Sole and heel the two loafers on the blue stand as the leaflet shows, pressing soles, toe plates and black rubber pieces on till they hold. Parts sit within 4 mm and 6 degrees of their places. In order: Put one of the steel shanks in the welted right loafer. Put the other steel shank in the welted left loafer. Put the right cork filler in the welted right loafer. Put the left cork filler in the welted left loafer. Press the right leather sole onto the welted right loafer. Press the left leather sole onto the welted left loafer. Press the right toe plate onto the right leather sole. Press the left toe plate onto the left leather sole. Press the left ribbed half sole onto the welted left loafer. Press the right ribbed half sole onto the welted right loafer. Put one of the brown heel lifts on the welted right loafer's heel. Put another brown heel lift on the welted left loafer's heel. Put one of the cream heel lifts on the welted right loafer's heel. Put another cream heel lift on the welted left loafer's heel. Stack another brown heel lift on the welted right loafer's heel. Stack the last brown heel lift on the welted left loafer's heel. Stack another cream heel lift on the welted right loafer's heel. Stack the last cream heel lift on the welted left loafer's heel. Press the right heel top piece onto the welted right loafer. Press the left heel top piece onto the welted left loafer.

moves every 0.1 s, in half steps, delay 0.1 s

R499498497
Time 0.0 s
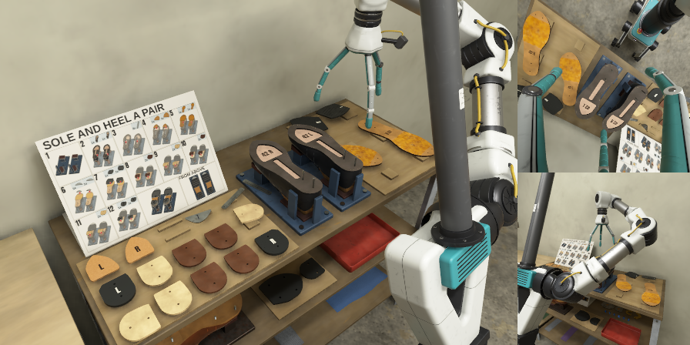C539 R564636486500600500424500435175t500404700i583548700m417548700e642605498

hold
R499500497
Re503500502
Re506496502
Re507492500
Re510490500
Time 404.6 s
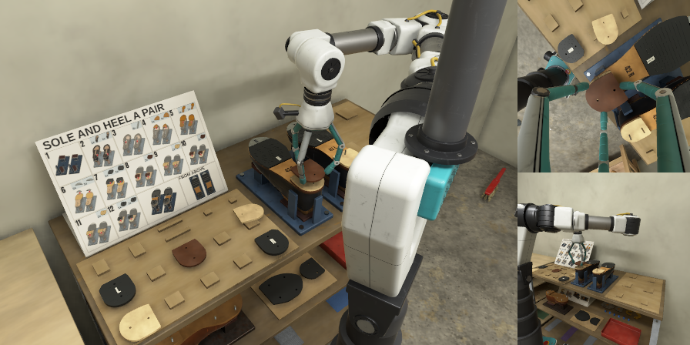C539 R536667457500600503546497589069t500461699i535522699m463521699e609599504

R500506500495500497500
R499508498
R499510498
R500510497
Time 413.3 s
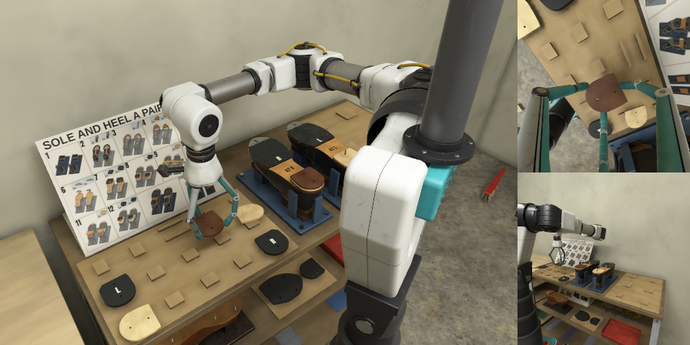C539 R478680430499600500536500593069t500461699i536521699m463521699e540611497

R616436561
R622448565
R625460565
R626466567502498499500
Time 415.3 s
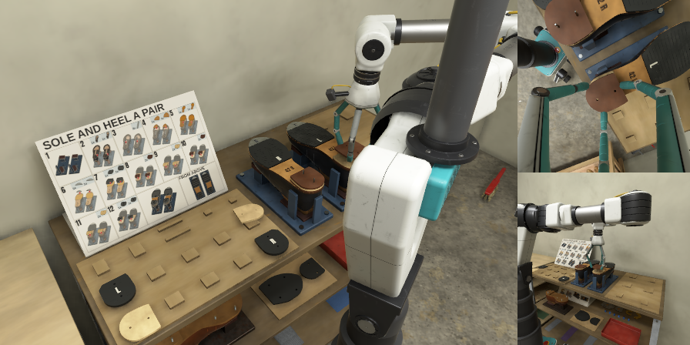C539 R567667479499600501535499594069t500461699i536521699m464522699e655586472

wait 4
R498498497
hold
hold
hold
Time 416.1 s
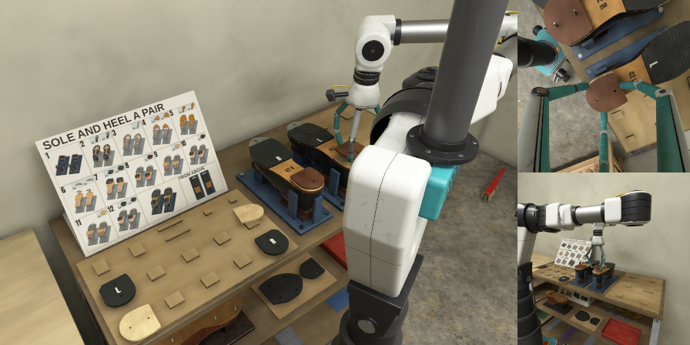C539 R566667479499600502535499594069t500461699i536521699m464522699e655586472

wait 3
R499500498
R499502498
R499506498
R499508498i475487494m524486495
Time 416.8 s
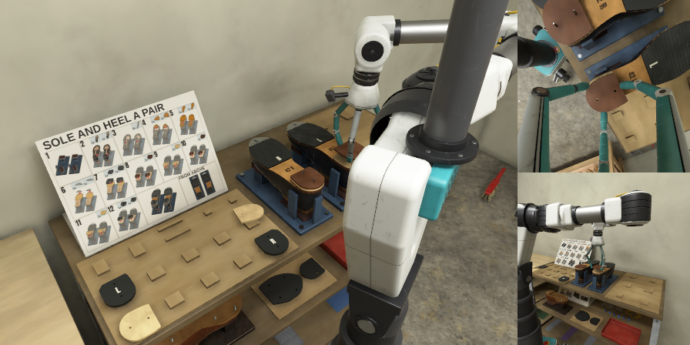C539 R566667480499600502535499594069t500461699i536521699m464522699e655586472

R499510498
R498510497
R499510496
R499510496
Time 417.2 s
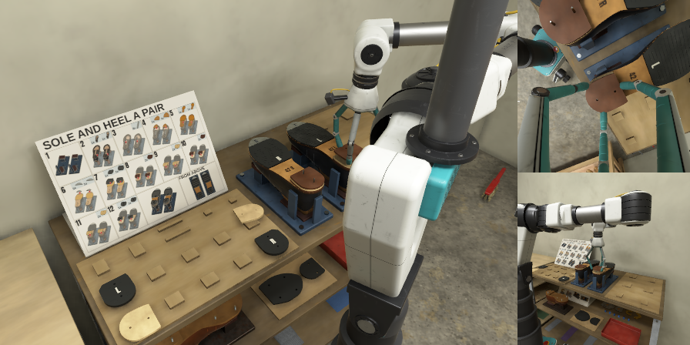C539 R566669480499600502535499594069t500461699i535522699m463521699e654586473

R500510497
R499508498
R499508498
R499510498
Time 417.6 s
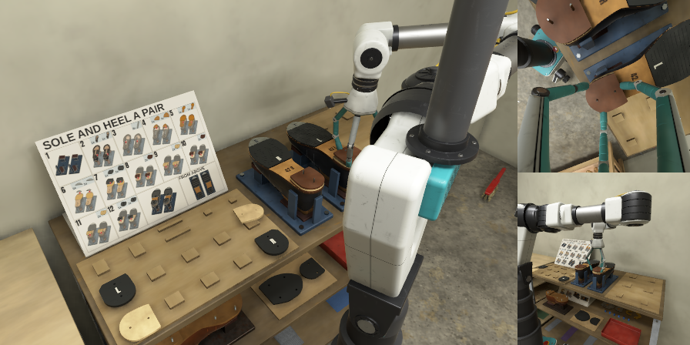C539 R566672480499600502535499594069t500461699i535522699m463521699e654586473

R500508497
hold
hold
hold
Rt500508499i488493498m513494498
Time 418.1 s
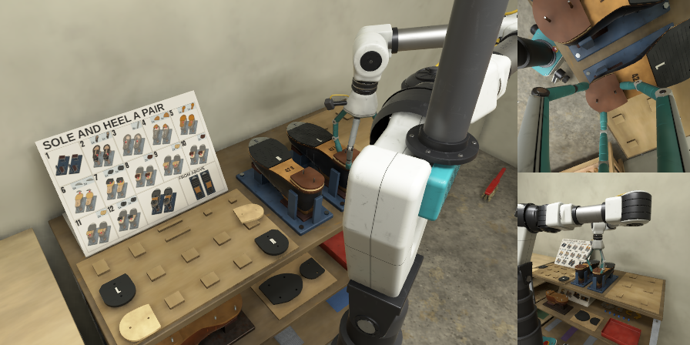C539 R566673480499600502535499594069t500461699i535522699m463521699e654586473

R499498498t500499500i500500501m500500501
Ri501500500m499500500
Rt500499500i501501500m499501500
Rt500498500i501501500m499501500
Rt500498500i502501500m498501500
Rt500491500i506503500m494503500
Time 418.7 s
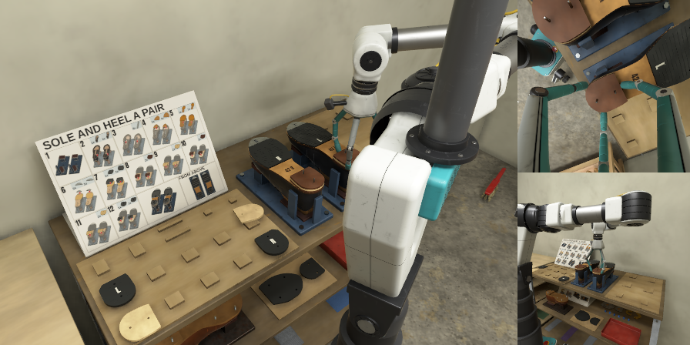C539 R566673480499600502535499594076t500457699i538523700m461523700e654586473

Rm495503500
Rm497502500
Ri501500500
Rt500500501
hold
R500496497
hold
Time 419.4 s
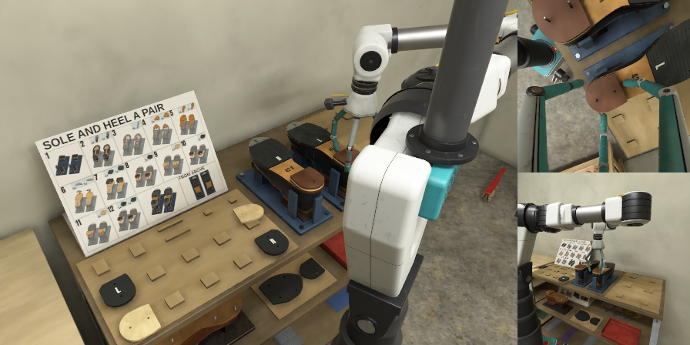C539 R566673480499600502535499594088t500450700i543525700m456525700e654586473

hold
hold
R487478487500502500500t500499500i501500500
R474456477500504500500e490512516
R450440455500512500500e463520544
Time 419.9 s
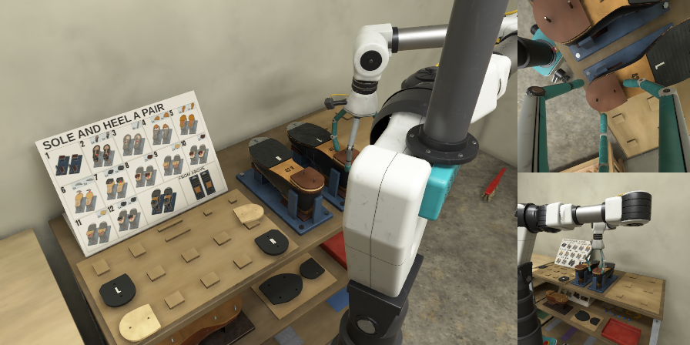C539 R565671479499600502536499593088t500449700i544525700m456525700e653586474

R428434437500520500500e428526574
R408438422500528500500
R398444415500532500500
R393458408498536501500
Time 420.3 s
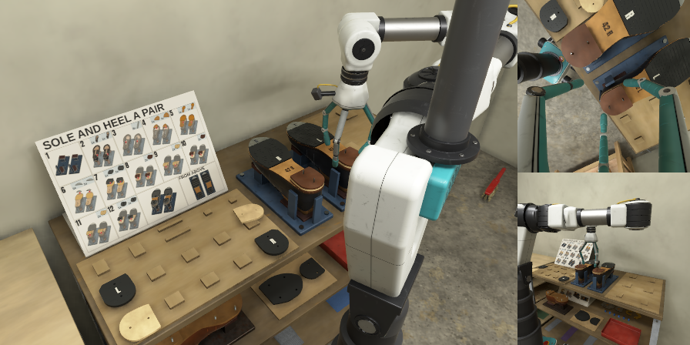C539 R553660469499600502547499588089t500449700i544525700m456525700e635591491

R389472404498540501500
R390490401497542500500
R388504399499544498500e284528558
R390516401500546500500
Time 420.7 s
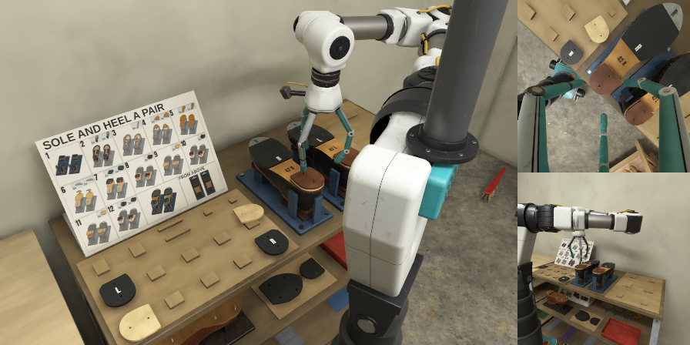C539 R534656453500600501566499575089t500449700i544525700m456525700e597598506

R391524400500548500500
R391530403500548503500
R394532403500550503500
R392534404500550503500
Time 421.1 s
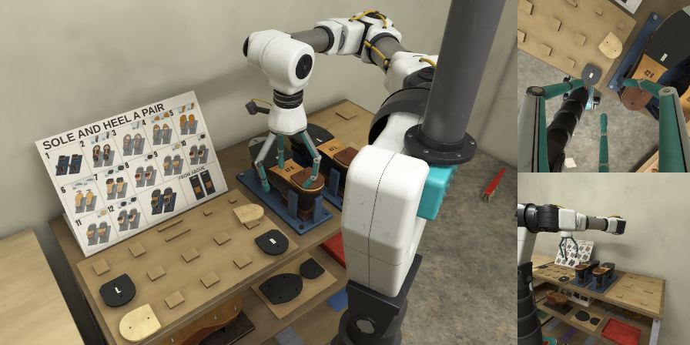C539 R517660438501600502582499557089t500449700i544525700m456525700e568601507

R394534403500550503500
R392534404498550501500e365524441
R394532403498548501500
R392532404500548503500
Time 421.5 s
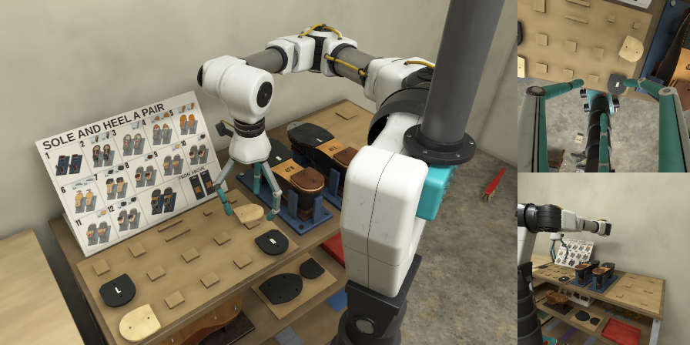C539 R496667420501600501597499526089t500449700i544525700m456525700e533607494

R392532404500548503500
R392534404500546503500
R393532406500544503500
R393532406500542503500
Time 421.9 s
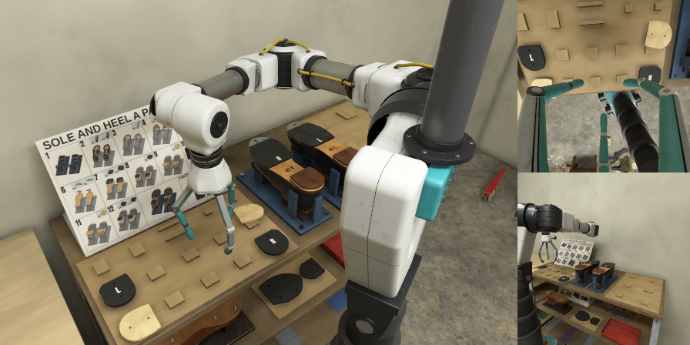C539 R477673404501600501600499498089t500449700i544525700m456525700e513611479

R392530404500540503500
R393530406500538503500
R395528407500534503500
R404528415500530503500
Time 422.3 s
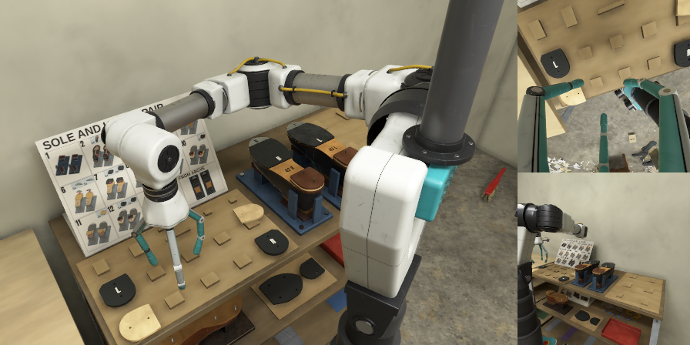C539 R460678390501600501597499476089t500449700i544525700m456525700e503613465

R417528426500524503500
R434532442500516503500
R454534457
R473526475
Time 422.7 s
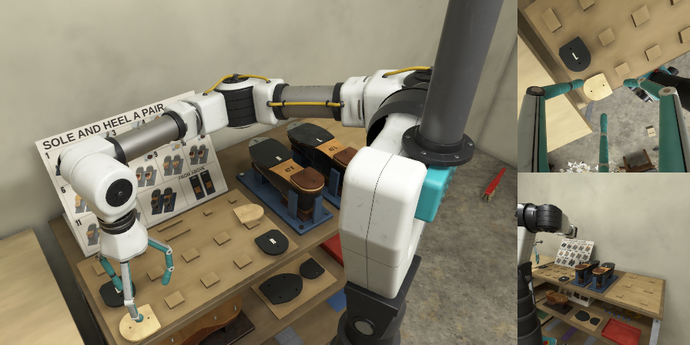C539 R444684376502600501592499461089t500449700i544525700m456525700e493616447

hold
R496504495500500503500
hold
R502498499
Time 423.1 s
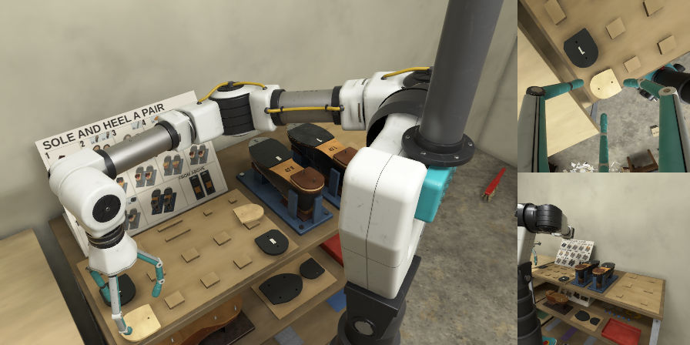C539 R441687373501600501592500460089t500449700i544525700m456525700e493616445

hold
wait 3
R502500499
R504500499
hold
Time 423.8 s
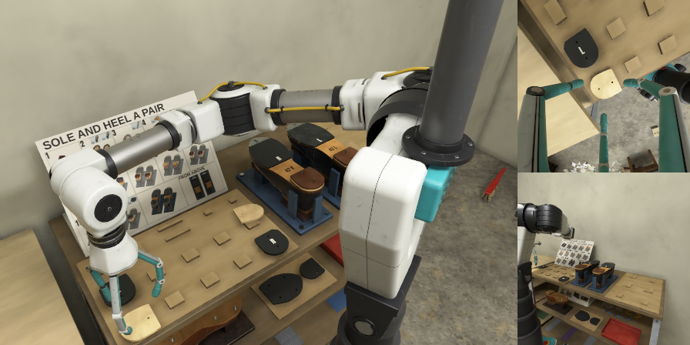C539 R441687374500600501592500460089t500449700i544525700m456525700e493616446

hold
R500498497
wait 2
R502520499
R502542499
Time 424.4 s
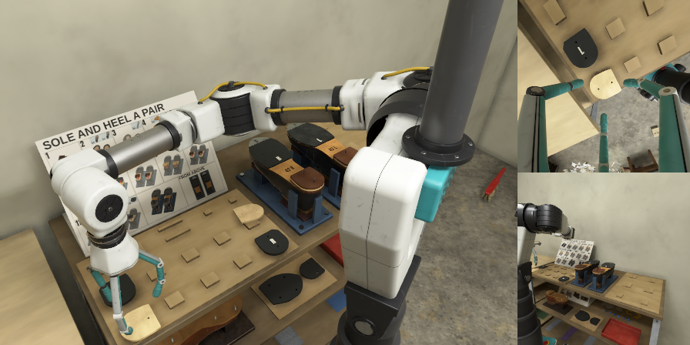C539 R441687374500600501592500460089t500449700i544525700m456525700e493616446

R502562499
R500564497
R503556498
R503544498
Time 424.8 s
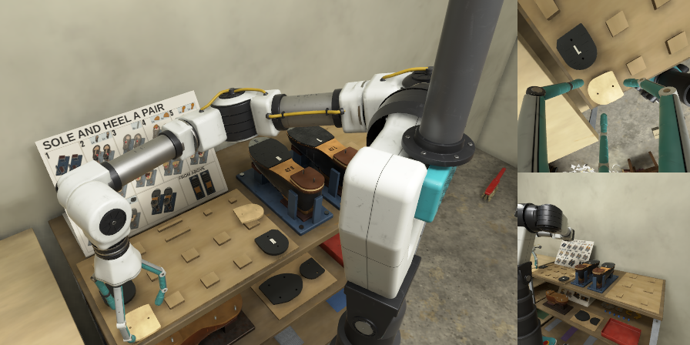C539 R441697374501600501592500460089t500449700i544525700m456525700e494622445

R502526499
hold
hold
R500500497
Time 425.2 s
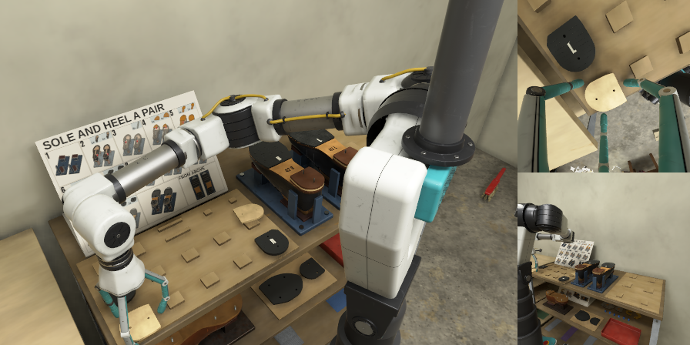C539 R442702374500600501592500460089t500449700i544525700m456525700e495624444

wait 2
Rt500505500i496498500m504498500
hold
Rt500505500i496498500m504497500
Rt500505500i496498500m504497500
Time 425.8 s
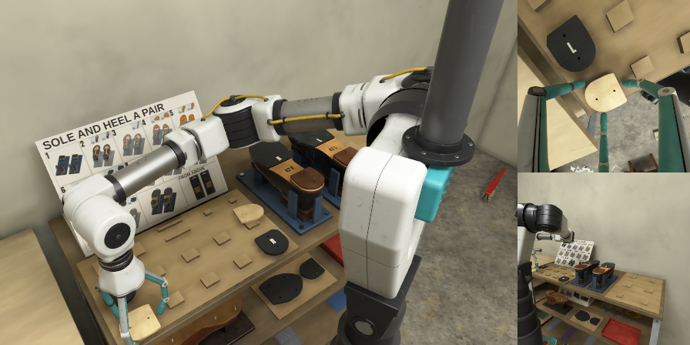C539 R441702374500600501592500460081t500453700i541523700m459524700e495624444

Rt500505500i496498500m504497500
Rt500505500i496497500m505498500
Rt500505500i496497500m505498500
Rt500503499m504498499
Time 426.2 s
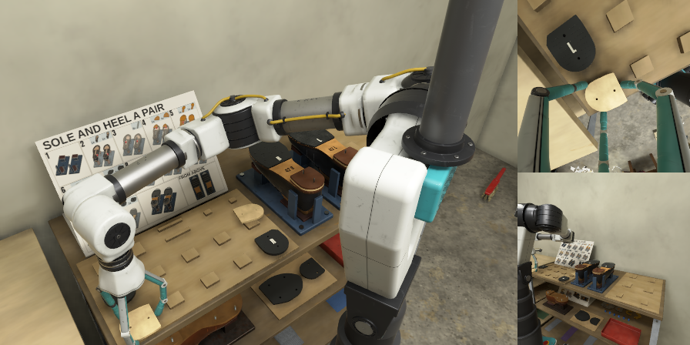C539 R441702374500600501592500460073t500458700i538522700m463521700e495624444

Rt500510498i487493498m512492498
Rt500517496i478488495m521487495
Rt500519496i475486494m524485494
hold
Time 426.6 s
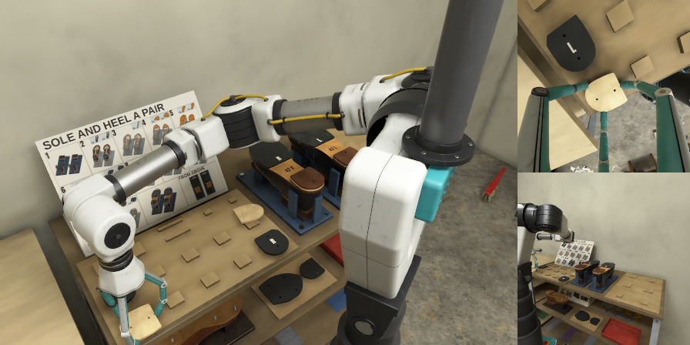C539 R441702374500600501592500460070t500460699i536522700m464521700e495624444

Rt500517497
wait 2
R511476507500498500500
R525454519500494500500
R552438543500484500500
R576436565500472500500
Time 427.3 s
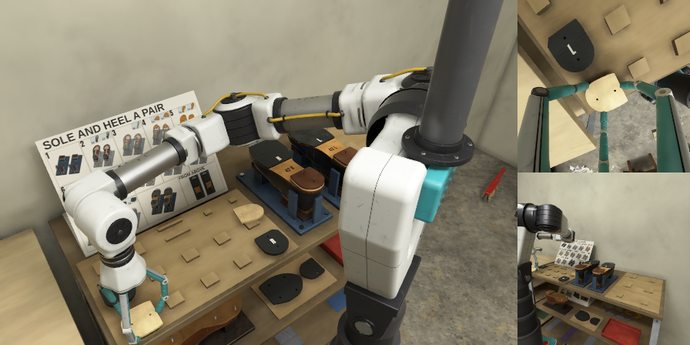C539 R444698376500600500593500462069t500461699i536522700m464521699e496621450

R593440580500462500500
R602444588502454499500
R606448590502450499500
R609450590503446498500
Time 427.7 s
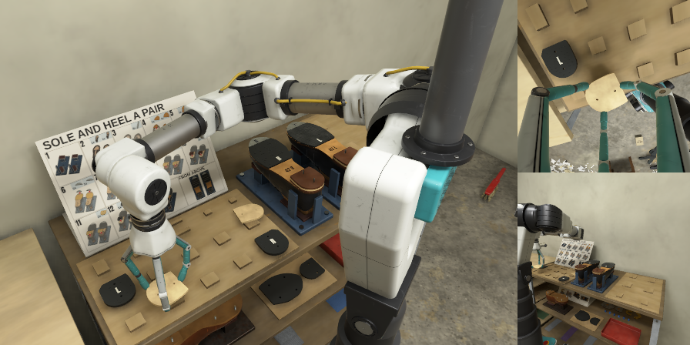C539 R457689388499600500598501481069t500461699i536522699m464521699e503617464

R606452590502442496500
R607454589502438496500
R607454592502438496500
R609454590502436499500
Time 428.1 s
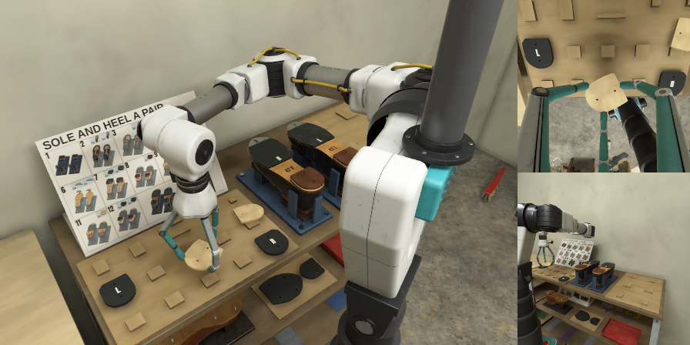C539 R475681404499600501599501514069t500461699i536522699m464521699e517611482

R607454591502436499500
R606454590503436498500
R607456589502438496500
R607458589502440496500
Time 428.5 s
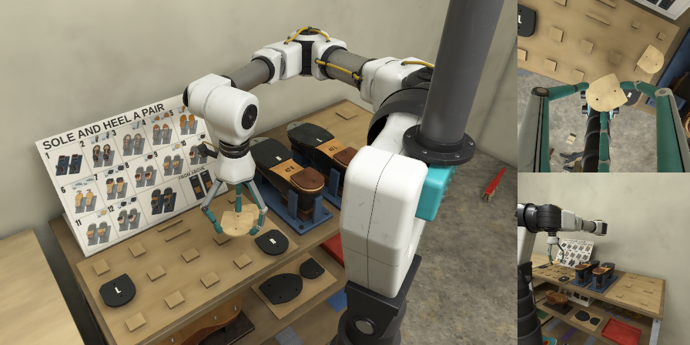C539 R494673420498600501586501551069t500461699i536522699m464521699e537605497

R609460590502442496500m525486494
R610466592503444498500
R607474591502448499500
R603482587502454499500
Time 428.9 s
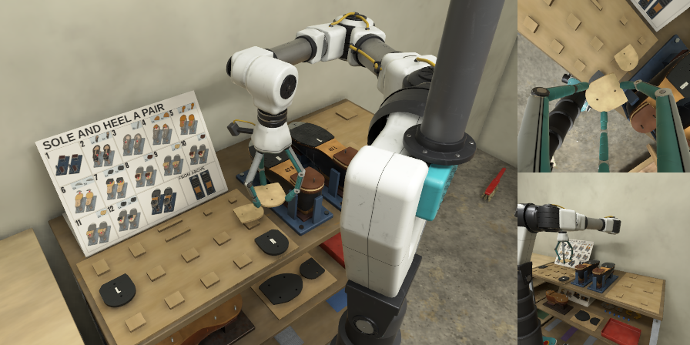C539 R515666439499600502560500580069t500461699i536522700m464521699e575599508

R594492579502462499500
R583500567503470498500
R563508552500478497500
R544512537
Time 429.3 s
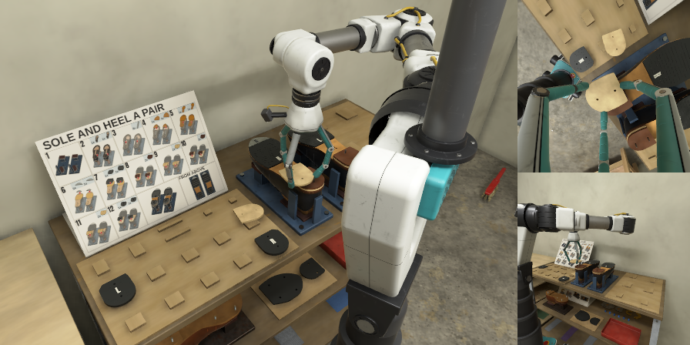C539 R530665452498600502542499591069t500461699i536522700m464521699e599598506

R526510520502494499500
hold
hold
hold
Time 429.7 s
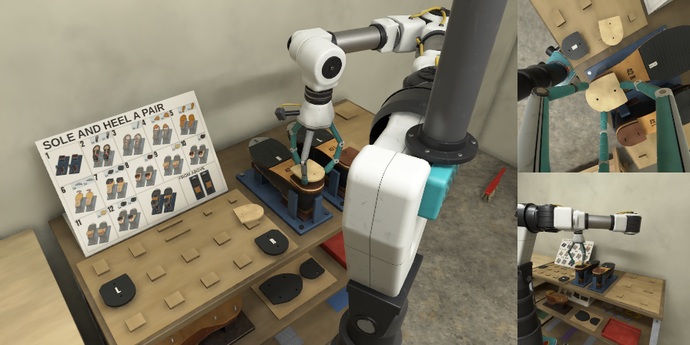C539 R536667457499600502537499593069t500461699i536522700m464521699e611597503

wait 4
R499498496
hold
hold
hold
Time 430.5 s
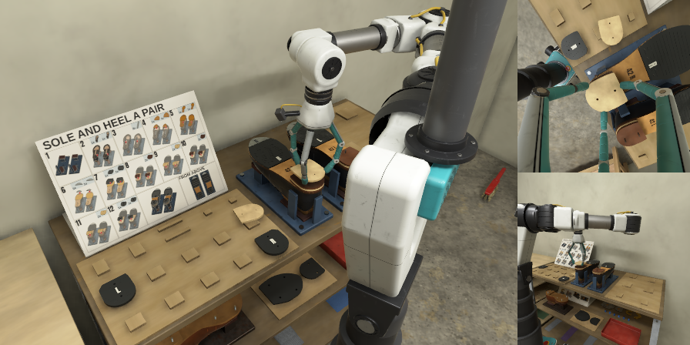C539 R536667457499600502537498593069t500461699i536522700m464521699e610597503

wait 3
R500500497
R502502499
R503506498t500516498i475486494
R502508496
R502510496
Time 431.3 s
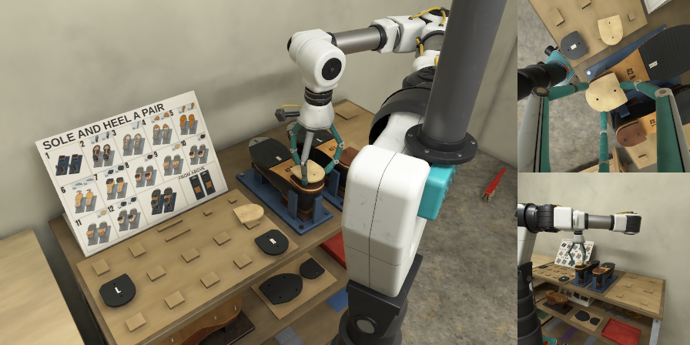C539 R536668457499600502537498593069t500460699i536522699m464521699e611597503

R500510497
R500510497
R500510497
R500510497
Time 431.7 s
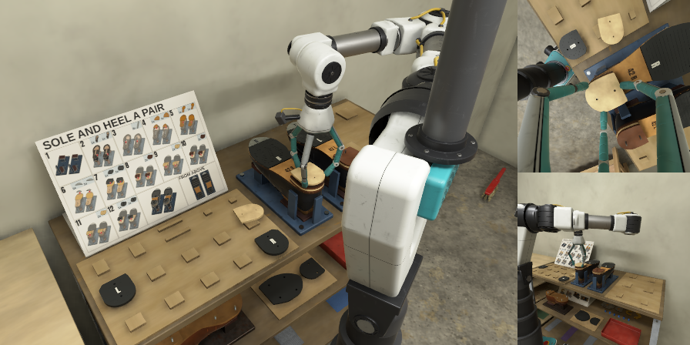C539 R536669457499600502537498593069t500460699i536522699m464521699e611597503

R499510496
R499506496
hold
R500500497
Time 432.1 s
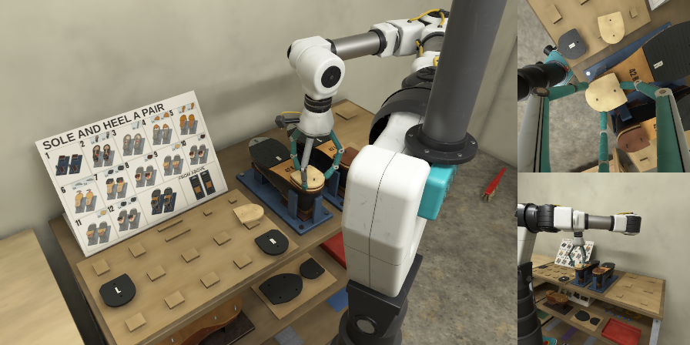C539 R536671457499600502537498593069t500460699i536522699m464521699e611598503

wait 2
Rt500509499i488493498m512493498
Rt500501500i500500501m500500501
R500498497t500499500i501500500m499501500
Rt500498500i501501500m499501500
Rt500498500i501501500m499501500
Rt500498500i502501500m498501500
Rt500492500i506503500m494503500
hold
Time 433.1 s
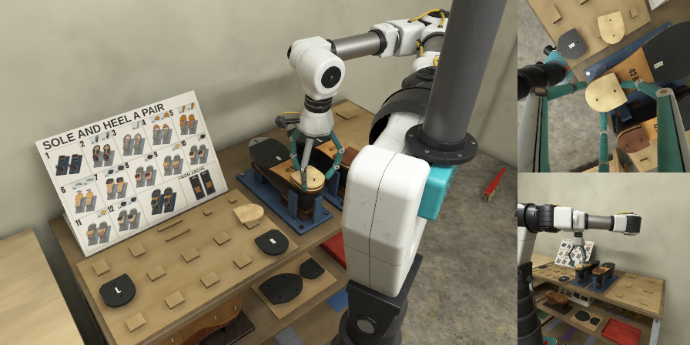C539 R536672457499600502537498593079t500455699i540524700m460523700e611598503

hold
hold
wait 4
R488478497500502500500
R469462499497508500500
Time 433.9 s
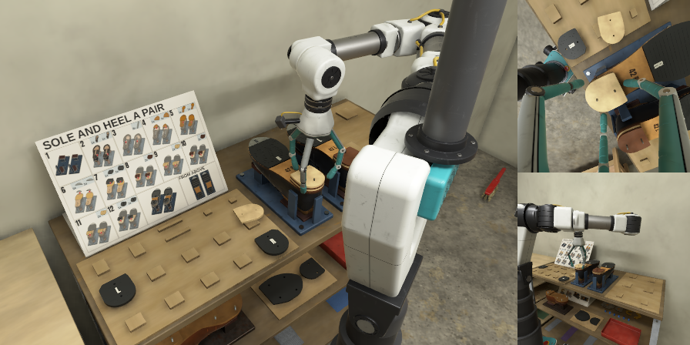C539 R536671457499600502537498593088t500450699i544526700m456525700e611598503

R431458506496522498500e432494517
R399468510492538496500e402498521
R373476513489552493500e376502520
R364486515488562491500
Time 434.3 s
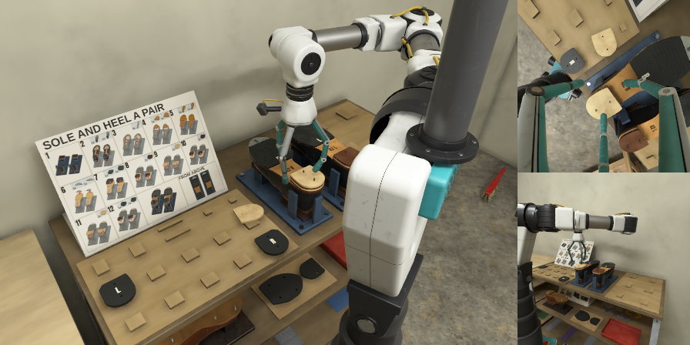C539 R521665459501600498554501584088t500450699i544526700m456525700e594598507

R373518513489566489500
R392552511490566490500
R419582507493558491500
R445594505494546492500
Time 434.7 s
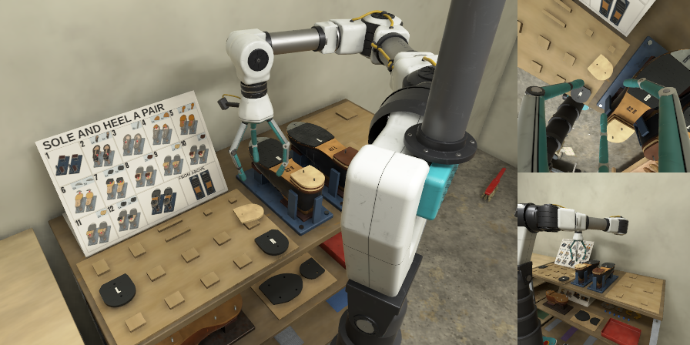C539 R503670460506599490580501560088t500450699i544526700m456525700e579601508

R468590502496530495500
R483576498499516498500
R492548496500508500500
R496524495
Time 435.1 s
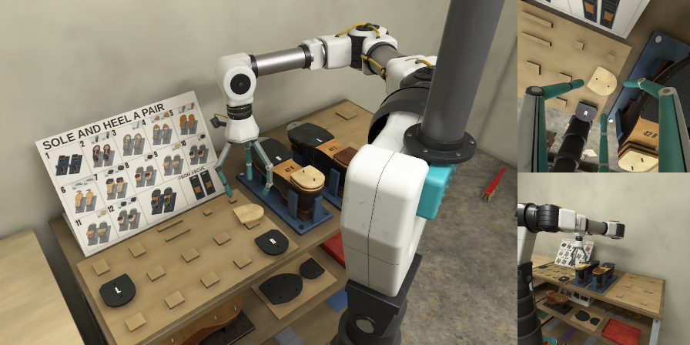C539 R497686461508599486589499545088t500450699i544526700m456525700e572609506

hold
hold
hold
R503518495501500502500
R505540491e504508499
